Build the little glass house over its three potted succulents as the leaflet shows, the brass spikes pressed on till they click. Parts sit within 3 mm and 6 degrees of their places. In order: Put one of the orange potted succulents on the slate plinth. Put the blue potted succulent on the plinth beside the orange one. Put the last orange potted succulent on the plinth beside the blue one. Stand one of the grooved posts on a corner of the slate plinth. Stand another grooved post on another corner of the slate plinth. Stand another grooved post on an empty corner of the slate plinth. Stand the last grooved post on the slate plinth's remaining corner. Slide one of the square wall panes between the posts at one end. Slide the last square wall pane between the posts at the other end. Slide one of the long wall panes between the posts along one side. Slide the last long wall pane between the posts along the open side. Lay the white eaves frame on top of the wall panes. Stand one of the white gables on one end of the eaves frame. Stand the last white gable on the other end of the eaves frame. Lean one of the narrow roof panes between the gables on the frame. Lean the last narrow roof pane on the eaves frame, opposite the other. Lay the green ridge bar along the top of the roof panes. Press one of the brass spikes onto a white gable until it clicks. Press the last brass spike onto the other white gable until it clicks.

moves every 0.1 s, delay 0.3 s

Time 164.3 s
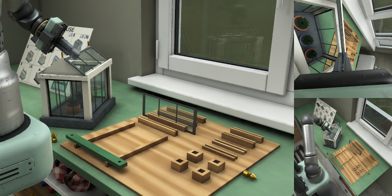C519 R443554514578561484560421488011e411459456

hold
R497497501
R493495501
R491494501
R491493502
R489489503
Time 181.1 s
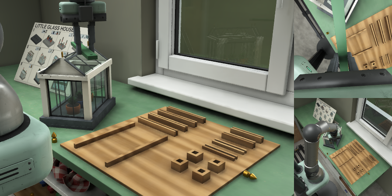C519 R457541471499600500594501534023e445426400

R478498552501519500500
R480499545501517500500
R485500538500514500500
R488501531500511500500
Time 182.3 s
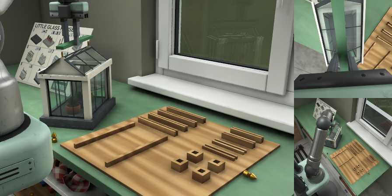C519 R439544516500600501598500479023e450442437

R500502499
R500504499499501500500
R500505499
R500506500
R500506500
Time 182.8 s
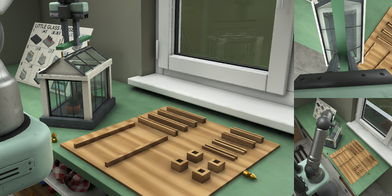C519 R439544515500600501598501479023e450442436

R500505500
R500505500
R500505500
R501505500
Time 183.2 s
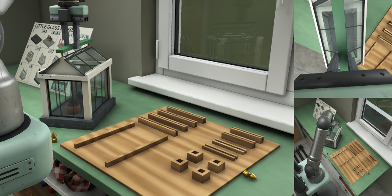C519 R439547515500600500598500479023e450443438

R501505500
R500505500
R500504500
R500503500
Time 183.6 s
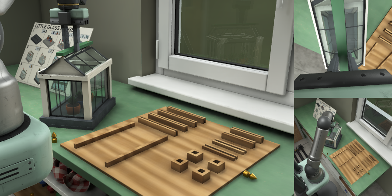C519 R439549515500600500598500478023e451444439

hold
hold
hold
R500500500500500501515
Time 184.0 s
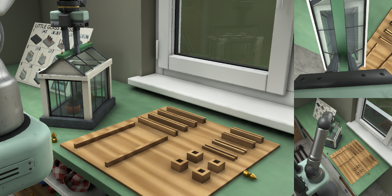C519 R439551515500600500598500479023e451445439

R500500500500500501513
hold
hold
hold
hold
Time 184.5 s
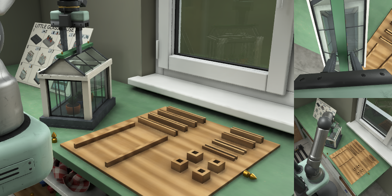C519 R439551515499600501598501479036e451445439

R500488499
R502477498500499500500
R510472492500498499500
R520476485501496499500
R529488477502494500500
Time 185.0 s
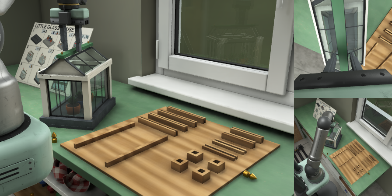C519 R439547515499600501598501479036e451444438

R535500471502492500504e513489473
R541509468502491500500
R544513466502490500497
R544516465503490500500
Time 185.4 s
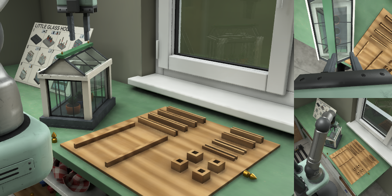C519 R447539509500600502599501485036e452438428

R543519465503491500500
R543522465502491500500
R543523466502490500500
R543523466502490500500
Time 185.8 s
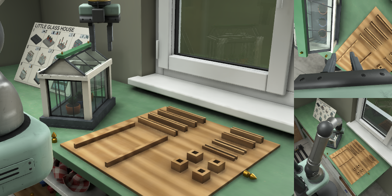C519 R468546492499600507600501501037e458434417

R543523466503491500500
R543523466503491500504
R542523465502491500500
R542523465502490500500e533516476
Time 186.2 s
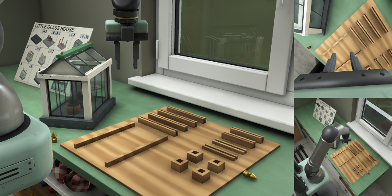C519 R487556477497599510599501516037e467435409

R542523466503490501500
R543523466503491501500
R543523466502491500500
R542523466502491500500
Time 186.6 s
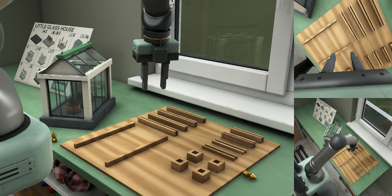C519 R504565464495599513596501529041e481441400

R542523465502491501503
R543524465502491501500
R543524465503491501500
R543523466503490501500
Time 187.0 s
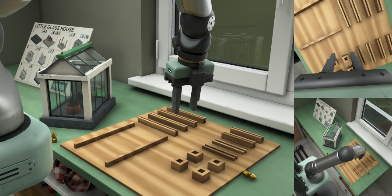C519 R525576447491598516590501544041e495451387

R543522466502490501503
R541522467502491501503
R539520468502492501496
R531516474501494500500
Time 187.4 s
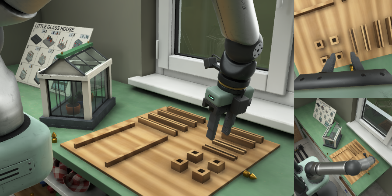C519 R542586433487597518583501555041e507466373

R520512483501496500500
R509506493
R503501498500499500500
hold
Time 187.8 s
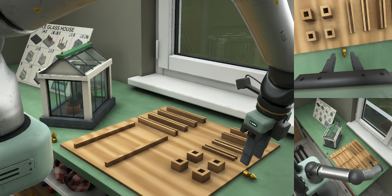C519 R560595419482597519575501566040e514482364

hold
R499507502500501499500
R498515504
R497519505500501500500
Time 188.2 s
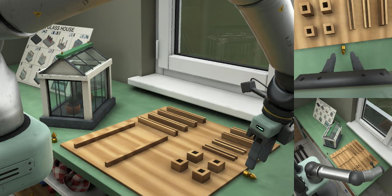C519 R561596418482596519574501567040e515484363

R497519504
R498514503
R498509502
R499505501
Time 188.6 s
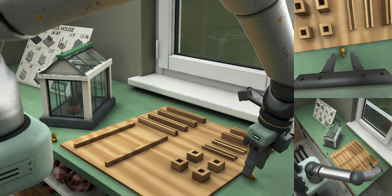C519 R560601419482596519575500566040e516487365

hold
hold
R500500500500500500460
hold
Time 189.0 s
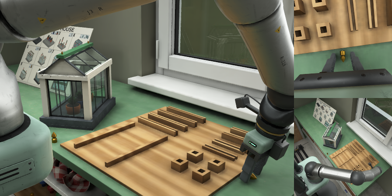C519 R560606420482596520575500566040e517490366

hold
hold
hold
hold
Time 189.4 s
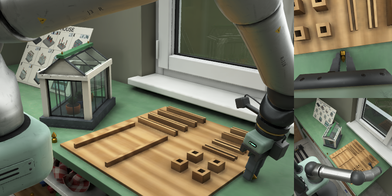C519 R560606420482596519575500566014e517490366

R498488501499500499500
R495476503498499498500e493479499
R485469508496495496500e489468506
R474469513494492494500
R464473520491489492500
R458477523489487490500
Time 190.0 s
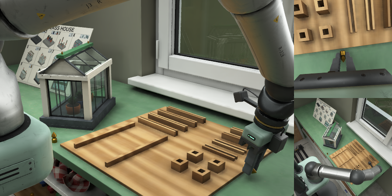C519 R559601421484597518575500566014e515485366

R456478525489486488500
R456477525490485487500
R457478525491485487500
R457479526492486487500
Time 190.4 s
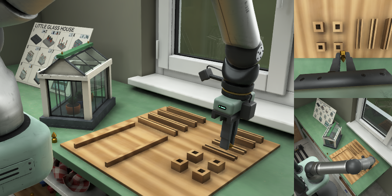C519 R544589428495600504563500577014e507465378

R457478527493486486500
R457477528493486485500e454476536
R457477528494486485500e457481529
R458477528495486484500e459485525
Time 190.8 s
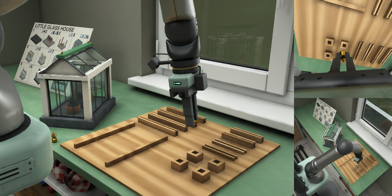C519 R525579440516598492544500590014e489447400

R457477529496486484500
R456478530497486484500
R456477530498486484500
R456476530498485484500
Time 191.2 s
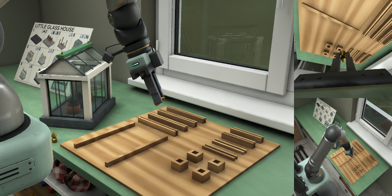C519 R505569452541591490524500597014e469438414

R456476531499485484500
R457476531501486484500
R456476531502486483500
R455476531502486483500
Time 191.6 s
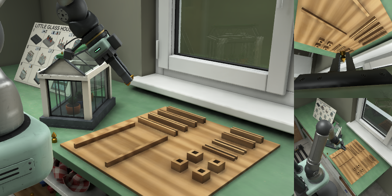C519 R486558465564577499501500600014e454435421

R454477532503486484500
R454477532505486484500
R455480531505486485500e480512523
R458485529505487486500
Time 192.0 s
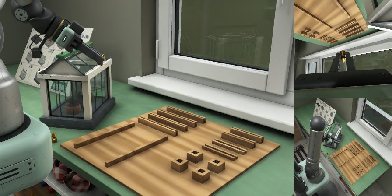C519 R468549477578561514482500598014e442436429

R465491524505489489500
R472497519504491491500
R481506513503494494500
R489512508502496496500
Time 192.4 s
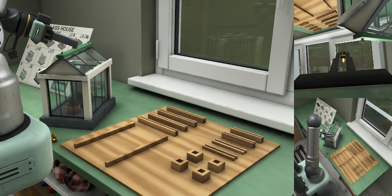C519 R446539492585538537460500592014e433440438

R495509503
hold
hold
hold
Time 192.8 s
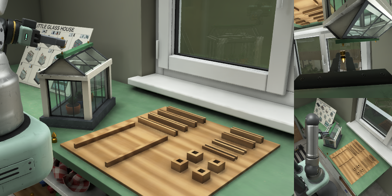C519 R437540498584527547451501587014e427447447

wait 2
R500501500
hold
R499503500
R499504500
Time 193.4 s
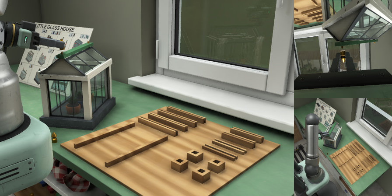C519 R436541498584527547451501587014e427448447

R500505500
R500505500
R500505500500499500500
R500504500
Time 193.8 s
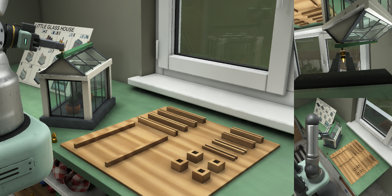C519 R436543498584527547451500587014e426448448

R500504500
R500504500
R500504500
R500503500500500501500
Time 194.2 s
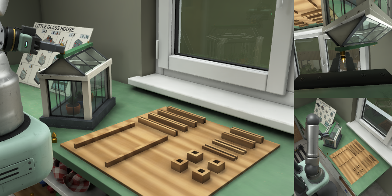C519 R436545498583527548450500587014e426450450

hold
hold
R500501500
R500498500500500500500
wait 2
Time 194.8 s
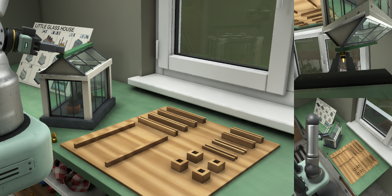C519 R436545498584526548450500587014e426450450

hold
hold
R500499500
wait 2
R500501500
R500502500500500500516
hold
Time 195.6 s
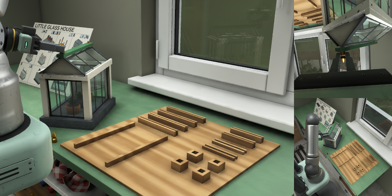C519 R436544498584526548450500587014e426450450

hold
hold
hold
hold
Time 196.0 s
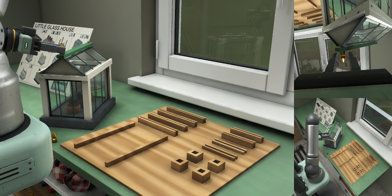C519 R436545498584526548450500587030e426450450

R492494495
R484488490500501500504
R481487485498503503500
R485492482496506507500
R494502479494510513500e510488486
R502512477492514519503
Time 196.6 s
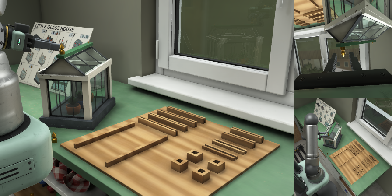C519 R432542496584526548450500587034e424448448

R507518473491519525500
R507521469491522530500
R506526470493522533500
R505532472496522534503
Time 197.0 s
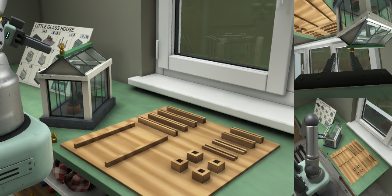C519 R430544485582550529467500594037e427443442

R502543477499521534500
R501552482501519534500e543509498
R501556488503516531500e546518507
R500557491504514527500
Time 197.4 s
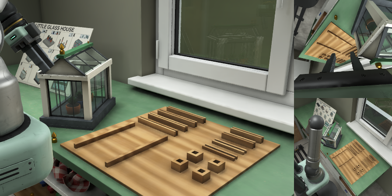C519 R432554474557582502496500600040e440437432

R499554495504510520500
R500549498503506514500
R500539500502503508500
R500527501501502504500
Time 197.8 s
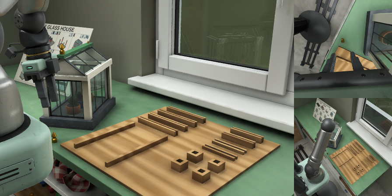C519 R432581468511599497523501597040e458444435

R499514501
R500504500501500500500
hold
hold
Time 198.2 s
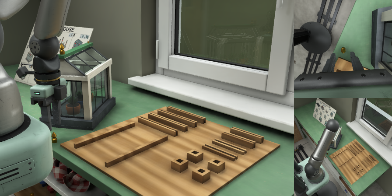C519 R432596468500600499527501596040e463455445

R500508501
R500516501
R500519501e500516514
R500519500
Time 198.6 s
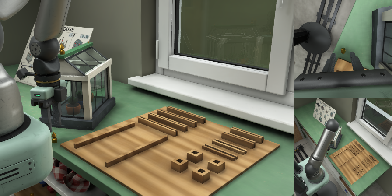C519 R432596468500600500527500596040e463456446

R500516500
R499510500
R500505500
hold
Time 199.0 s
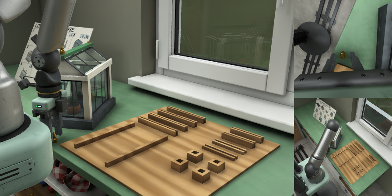C519 R432604468500600500527501596040e462462452

hold
R500499500500500500460
hold
hold
